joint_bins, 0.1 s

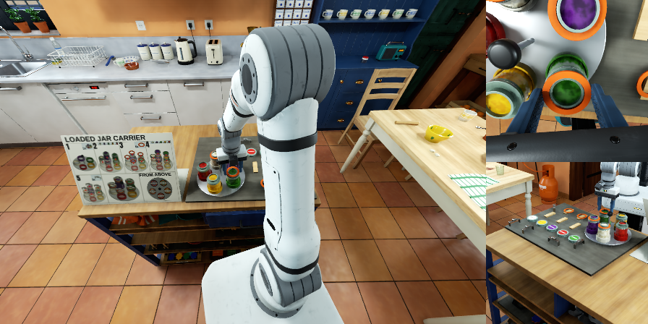R joints -4 16 124 0 40 7, 474 28 114, 0 0 -100, -6 -100 0, 55. Torso joints 555. Camera 0 127 686, 65 -20 -73, -29 -96 0

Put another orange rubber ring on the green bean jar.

128 129 128 128 127 128 124 128
